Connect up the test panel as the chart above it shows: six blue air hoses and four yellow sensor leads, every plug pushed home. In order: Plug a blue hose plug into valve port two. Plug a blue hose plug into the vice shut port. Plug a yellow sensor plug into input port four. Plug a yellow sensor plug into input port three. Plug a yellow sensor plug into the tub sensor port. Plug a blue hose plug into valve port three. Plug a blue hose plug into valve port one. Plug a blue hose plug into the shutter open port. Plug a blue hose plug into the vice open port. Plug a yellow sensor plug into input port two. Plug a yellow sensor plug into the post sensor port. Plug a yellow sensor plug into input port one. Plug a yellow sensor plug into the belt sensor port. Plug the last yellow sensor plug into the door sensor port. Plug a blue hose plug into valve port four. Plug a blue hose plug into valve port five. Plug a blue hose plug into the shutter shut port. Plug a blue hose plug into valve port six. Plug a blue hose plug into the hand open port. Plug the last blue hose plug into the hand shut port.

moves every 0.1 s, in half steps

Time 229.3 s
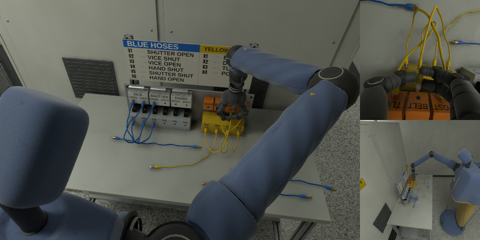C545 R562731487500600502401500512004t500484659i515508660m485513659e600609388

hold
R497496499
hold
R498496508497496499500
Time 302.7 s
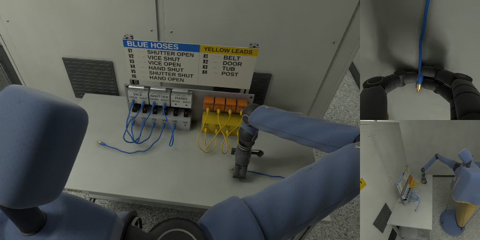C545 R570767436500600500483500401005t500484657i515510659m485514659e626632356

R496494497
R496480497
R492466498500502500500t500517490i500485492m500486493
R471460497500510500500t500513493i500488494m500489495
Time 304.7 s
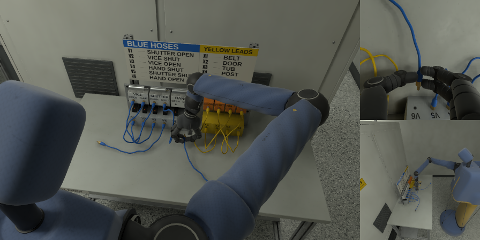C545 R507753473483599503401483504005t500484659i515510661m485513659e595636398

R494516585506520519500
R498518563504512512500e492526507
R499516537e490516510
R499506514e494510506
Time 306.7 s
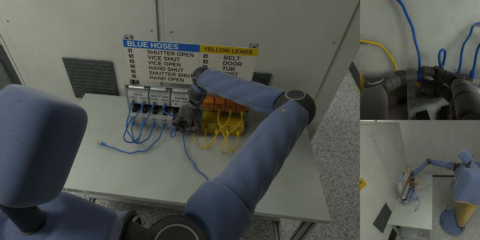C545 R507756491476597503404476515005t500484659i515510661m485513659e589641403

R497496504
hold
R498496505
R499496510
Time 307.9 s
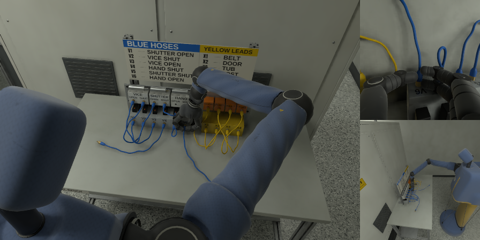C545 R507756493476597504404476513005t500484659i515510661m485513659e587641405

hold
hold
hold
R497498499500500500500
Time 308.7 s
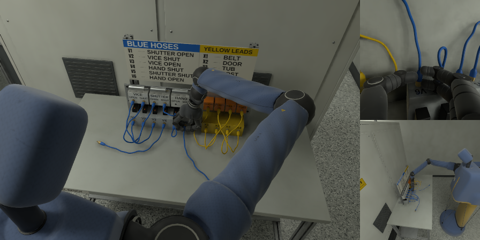C545 R507756493476597505404476511005t500484659i515510661m485513659e588641404

hold
R498496496t500520487i500482489m500484492
hold
hold
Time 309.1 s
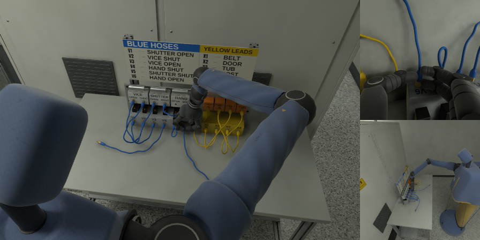C545 R507756493476597505404476510005t500484659i515509661m485513660e589641403

R498496496500500500500
hold
hold
hold
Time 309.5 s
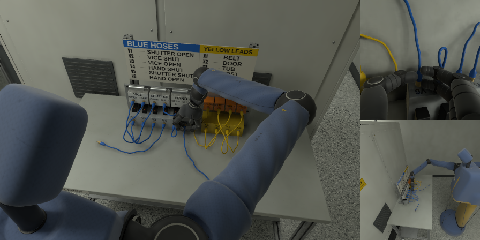C545 R507756493476597505404476510005t500484659i515509661m485513660e589641403

Rt500520487i500483489m500485491
Rt500512492i500492493m500492495
Rt500501498i500503498m500501499
Rt500496500i500509499m500506500
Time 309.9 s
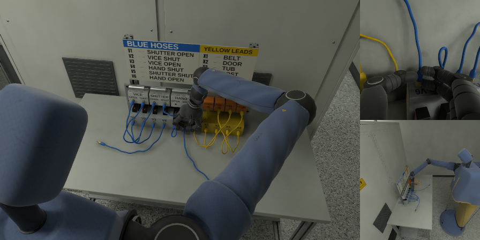C545 R507756493476597505404476510007t500484659i515511660m485514659e589641403

Rt500495500i500510499m500506501
Ri500510500m500506501
Rt500497500i500508500m500504501
Rt500498500
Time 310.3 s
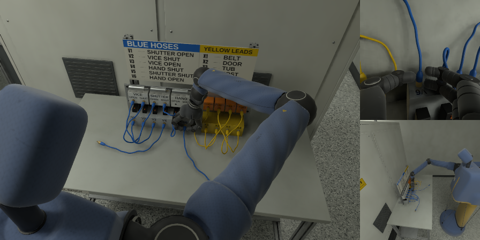C545 R507756493476597505404475510018t500479659i515520659m485520660e589641403

Ri500504501
hold
Ri500501501
Ri500501501
Rt500501500i500500501m500499500
Rt500505500i500497501m500495500
Ri500496501
Rt500504500i500495500m500495500
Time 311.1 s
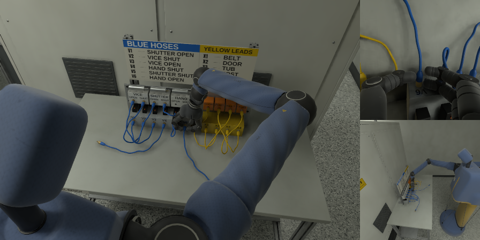C545 R507756493476597505404475510013t500482659i515518660m485517660e589641403

Rt500503500i500495500m500494500
Rt500498500i500495500m500495500
Ri500496501m500500499
Ri500496501
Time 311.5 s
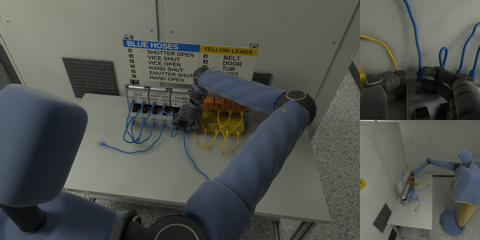C545 R507756493476597505404475510009t500481659i515511660m485514661e589641403

Ri500496500
Rt500503499i500499499m500498499
Rt500510495i500494496m500492497
Rt500517490i500488492m500486493
Rt500519488i500485490m500484491
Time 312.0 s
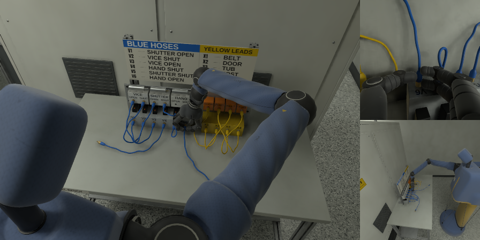C545 R507756493476597505404475510006t500483658i515509660m485513659e589641403

Rt500519488i500484490m500484492
Rt500519488
hold
Rt500520487i500483490m500483491
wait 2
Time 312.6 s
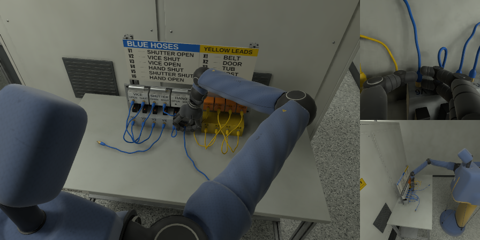C545 R507756493476597505404475510005t500483659i515509661m485513660e589641403

hold
hold
R501492518495498498500
R503486535489498501500
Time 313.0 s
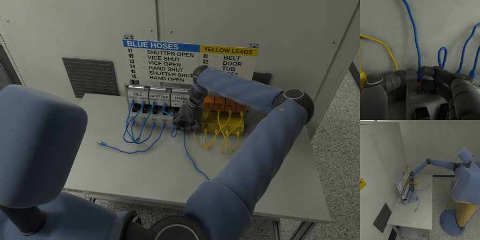C545 R507756493476597502403476509005t500483659i515509661m485512660e588641404

R501484540
R503486539
R505486538t500521487i500482488m500482491
hold
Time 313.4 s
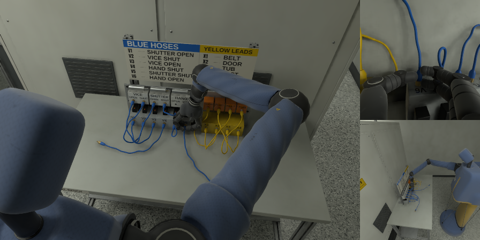C545 R507756493475597500403476509005t500484659i515509662m485512660e585641406

hold
R502488524500504500500
R499488512
R499488503
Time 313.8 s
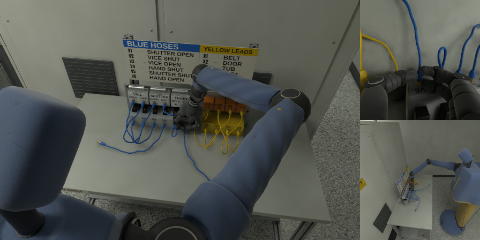C545 R507756493476597501403476509005t500484660i515509662m485512661e586641406

R497488495
R497488495
hold
hold
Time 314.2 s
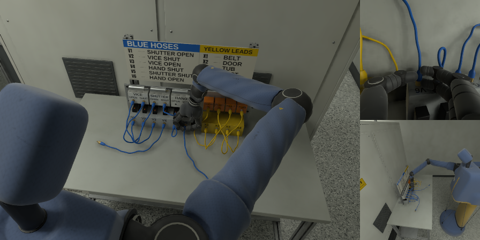C545 R507755493476597501403476510005t500484660i515509662m485512661e587640405

R497494495502500499500 B500500500
Rt500522485i500481487m500481489
hold
hold
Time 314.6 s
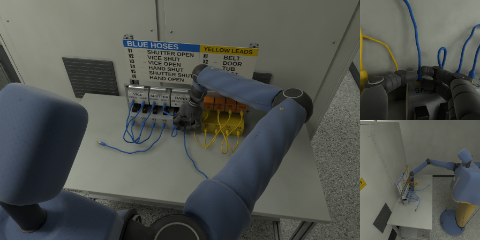C545 R507756493476597502403476509004t500484660i515509662m485512661e587640405

R498494496498502501500t500521486i500483488m500483490
R496492497t500512492i500492493m500491494
R496490497498502501500t500499498i500506497m500503498
Rt500493500i500512498m500509499
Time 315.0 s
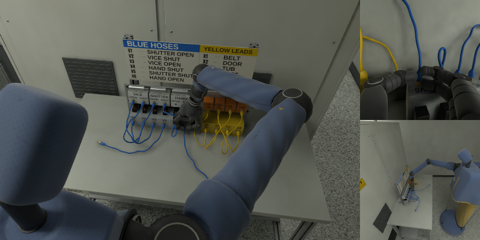C545 R507755493475597500404476510007t500483660i515511660m485513660e587640405

Rt500492500i500513498m500510499
Rt500493499i500513500m500511500
Rt500495499i500510500
Rt500498498m500505500
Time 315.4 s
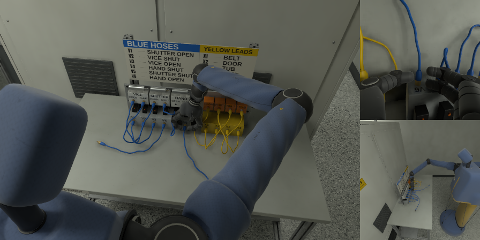C545 R507755493475597501404475510026t500475658i515524659m485524659e587640405

hold
Ri500502501m500501501
Ri500501501
Rt500501501i500500502m500499501
Ri500499501m500498500
Rt500502501i500499501m500498500
R498492496m500498500
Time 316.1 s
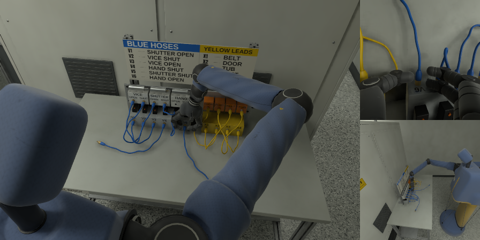C545 R507755493475597501404475510025t500476658i515523660m485523660e587640405

R497482495i500499501m500498500
R497470490
R498462479501502497500t500501500
R497464456502504495500m500499500
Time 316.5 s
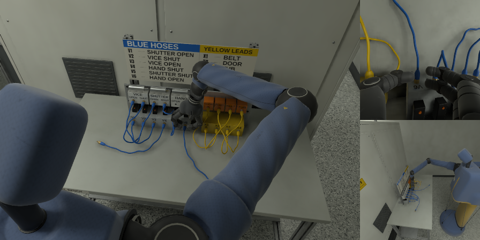C545 R507749490477597502403477511022t500477659i515521661m485522660e589638403

R496476420503506489500i500501500
R498488392503510485500e540484465
R501492372500516479500i500500499e531480469
R507492369497522477500m500501500e523480479
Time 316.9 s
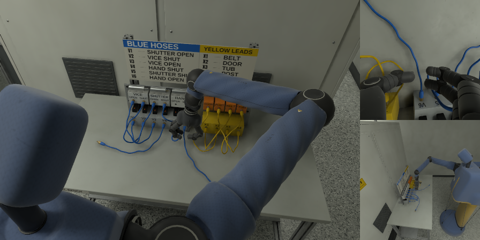C545 R508747466489599506403488519021t500477659i515522660m485521660e597634396

R514498379494526481500e516468483
R527496399494534485500e518456479
R545506410493546490500e526458468
R557504421494560497500e541470453
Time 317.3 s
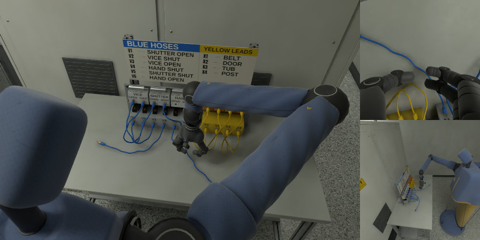C545 R515747446499600504412497547022t500478659i515522660m485521660e602626391

R567506430496576500500e557498437
R571508434496586502500e563518427
R572510436498590501500e561524424
R570506440499592503500e560522418
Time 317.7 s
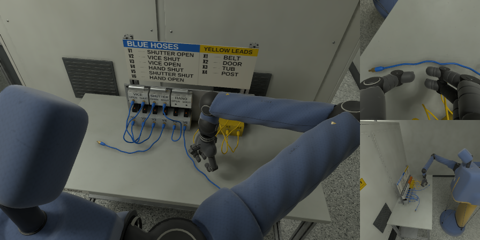C545 R531749432500600503457497590022t500478659i515522660m485521660e614627376

R568506441499592503500e558518414
R570506440499592503500
R570508437498592501500
R563506443498580501500
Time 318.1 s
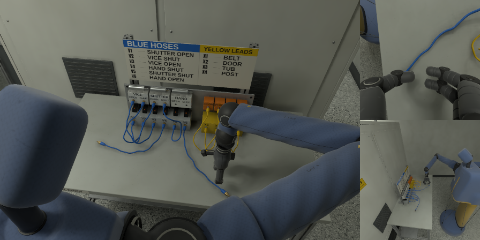C545 R546751419500600503523497597022t500478659i515522660m485521660e625631357

R541504462500552500500
R523500479500528500500e515504465
R515500485500520500500
R515500485500518500500
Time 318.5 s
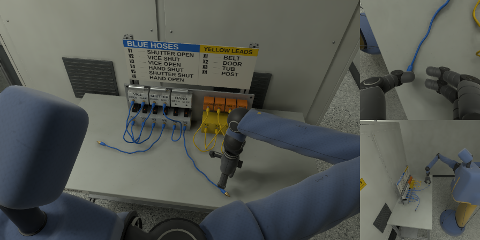C545 R552752414500600503545497589022t500478659i515522660m485521660e630633347

R517500482500518500500e516536462
R519500481500518500500e519558456
R521500480500514500500
R521500480500510500500e513558452
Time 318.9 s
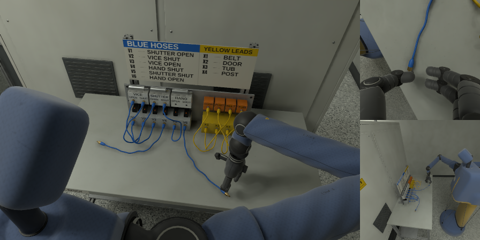C545 R556753411500600503555497584022t500478659i515522660m485521660e633640339

R513498486e510554463
R508502489
hold
hold
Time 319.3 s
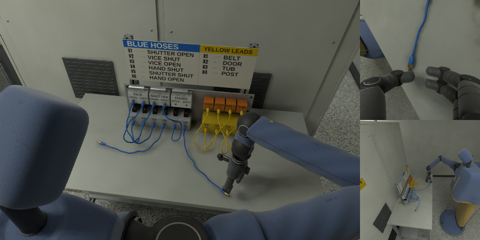C545 R558753409500600503556497583022t500478659i515522660m485521660e634647335

R497498499
hold
hold
R498498496
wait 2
